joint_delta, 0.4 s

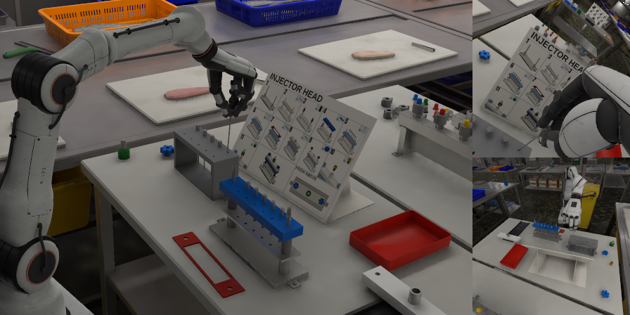R joints -11 10 83 -34 58 13, 718 93 1099, 7 -1 -100, 98 -18 7, 0, tips 21 55 177, 34 76 178, 9 75 177, -15 59 81, -30 58 74. Torso joints 401. Base. Camera -425 -1088 1811, 62 63 -46, 72 -69 4

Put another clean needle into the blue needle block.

R524480426505603405501t501507498i499496499m500498499r500500500l501500501 B500500500
